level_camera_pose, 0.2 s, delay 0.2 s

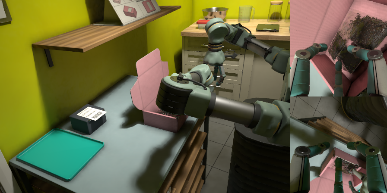R 279 470 975, 0 100 -1, -49 -1 -87, 47, tips 0 -32 146, 27 16 146, -27 16 146. L 63 543 890, -51 77 39, 80 26 53, 52, tips 0 32 146, 33 -19 148, -27 -16 147. Base. Camera 1413, -4 48 88, 100 8 0
R570617494500600499451499413047t500500500i500500500m500500500 L516636472449577539580526553052t500500500i500500500m500500500 B500500500

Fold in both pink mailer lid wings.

R570617494500600500451499413047t500499500 L517628471452580536581525553053i501500499m500501500
